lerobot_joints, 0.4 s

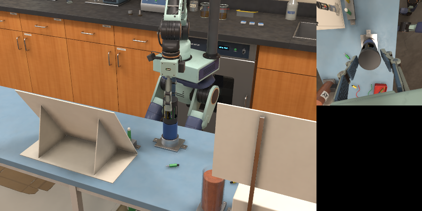R joints -33 31 -3 85 2 64 96, 494 285 997, 0 0 -100, -91 -41 0, 68. Torso joints 337. Camera 1574 1042 1691, -70 -53 -48, -60 80 -1
{"j1.pos": -33.5, "j2.pos": 31.2, "j3.pos": -2.8, "j4.pos": 85.2, "j5.pos": 1.7, "j6.pos": 63.6, "j7.pos": 96.2, "grip.pos": 49, "t1.pos": 336.9}

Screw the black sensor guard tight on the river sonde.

{"j1.pos": -27.1, "j2.pos": 31.2, "j3.pos": 6.4, "j4.pos": 85.4, "j5.pos": -3.7, "j6.pos": 63.5, "j7.pos": 55.5, "grip.pos": 49, "t1.pos": 337.0}
